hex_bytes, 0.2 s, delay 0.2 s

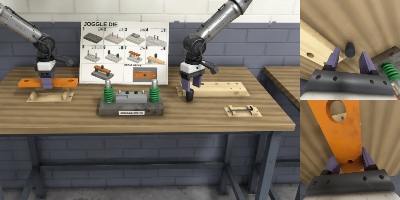R -418 565 1296, 1 100 -2, 5 -2 -100, 56. L 181 558 1273, 0 100 0, -77 0 -64, 54. Base. Camera 636, 1 44 90, 100 -2 0

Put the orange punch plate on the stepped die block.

8E98576338008008008298008008008008008006CF800800800
